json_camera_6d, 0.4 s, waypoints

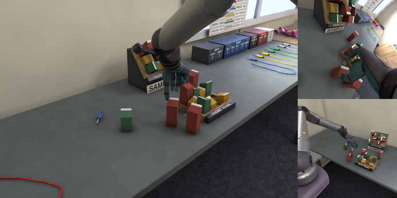R 79 -25 860, 1 89 46, 41 -42 81, 58, tips 15 10 124, 23 83 125, 6 83 125, -10 41 65, -22 40 58. Base. Camera 502, 0 -89 -46
{"arm": {"position": [0.079, -0.025, 0.860], "rotation": [-0.911, -0.187, 0.369, 0.413, -0.424, 0.806], "gripper": 0.058, "thumb": [0.015, 0.010, 0.124], "index": [0.023, 0.083, 0.125], "middle": [0.006, 0.083, 0.125], "ring": [-0.010, 0.041, 0.065], "little": [-0.022, 0.040, 0.058]}, "base": [0.000, 0.000, 0.000]}

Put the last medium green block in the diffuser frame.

{"arm": {"position": [-0.076, 0.011, 0.824], "rotation": [-1.000, 0.014, -0.022, -0.026, -0.464, 0.885], "gripper": 0.059, "thumb": [0.014, 0.010, 0.124], "index": [0.023, 0.084, 0.125], "middle": [0.006, 0.084, 0.125], "ring": [-0.010, 0.040, 0.065], "little": [-0.021, 0.039, 0.060]}, "base": [0.000, 0.000, 0.000]}
